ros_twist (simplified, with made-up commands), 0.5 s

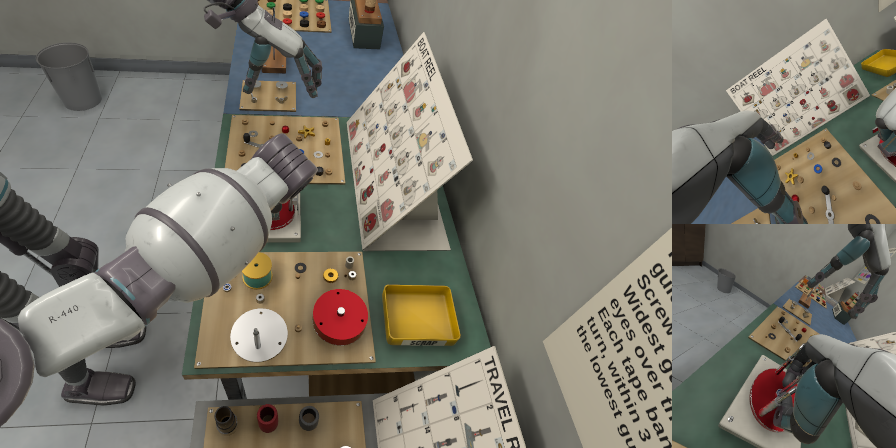R 611 -6 35, -1 0 -100, 2 100 0, 2, tips 24 42 133, 27 73 135, 8 56 79. L 627 226 168, 0 0 -100, -100 0 0, 119, tips 21 14 152, 30 -130 154, 6 -130 154. Base. Camera 643 -603 728, 11 62 -78, 99 -7 8

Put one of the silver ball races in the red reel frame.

right_twist: {linear: {x: 0.000, y: 0.001, z: 0.001}, angular: {x: 0.00, y: 0.00, z: 0.00}}
right_gripper: {position: 0.009}
right_thumb: {thumb_x: 0.002, thumb_y: -0.006, thumb_z: 0.000}
right_index: {index_x: 0.000, index_y: 0.006, index_z: 0.000}
right_middle: {middle_x: 0.000, middle_y: 0.000, middle_z: 0.000}
left_twist: {linear: {x: 0.000, y: 0.000, z: 0.000}, angular: {x: 0.00, y: 0.00, z: 0.00}}
left_gripper: {position: 0.119}
left_thumb: {thumb_x: 0.000, thumb_y: 0.000, thumb_z: 0.000}
left_index: {index_x: 0.000, index_y: 0.000, index_z: 0.000}
left_middle: {middle_x: 0.000, middle_y: 0.000, middle_z: 0.000}
cmd_vel: {linear: {x: 0.000, y: 0.000}, angular: {z: 0.000}}
